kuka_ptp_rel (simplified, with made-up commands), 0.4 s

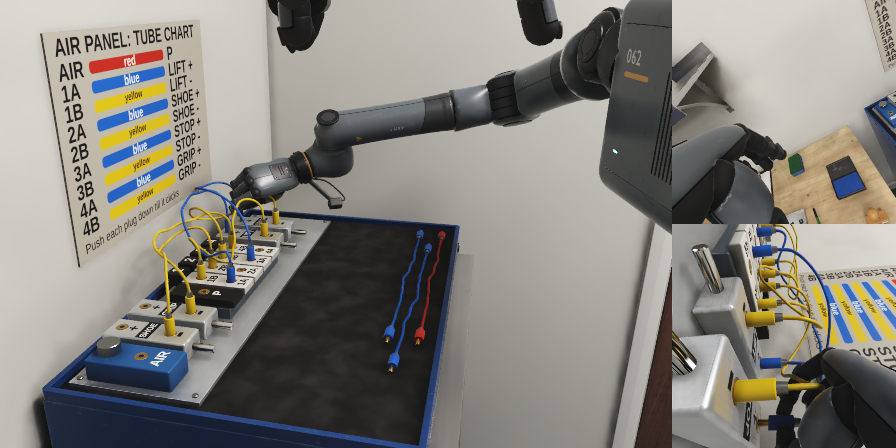R joints 14 68 -20 80 131 -17 -114, 669 -482 59, 76 -23 -61, 51 80 33, 0, tips 16 33 108, 25 55 109, 6 45 64, -14 42 57. L joints 71 128 -44 114 -63 73 -164, 421 331 441, 0 0 -100, -100 0 0, 96, tips 17 13 122, 29 -106 123, 6 -107 125, -18 -107 121. Torso joints 795. Base. Camera 460 652 453, 1 -94 -35, -100 -1 0

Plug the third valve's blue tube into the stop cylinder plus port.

R: PTP_REL {A1 -1.21, A2 -0.63, A3 0.90, A4 0.37, A5 -0.13, A6 0.02, A7 -0.71}
R: GRIP(0.0)
R: SET_thumb({thumb_x 0.3, thumb_y 3.1, thumb_z -1.7})
R: SET_index({index_x -0.5, index_y -3.8, index_z -2.2})
L: PTP_REL {A1 -0.05, A2 -0.15, A3 0.14, A4 -0.03, A5 -0.10, A6 0.09, A7 0.13}
SET_base({forward 0.0, left 0.0, turn_left 0.04})
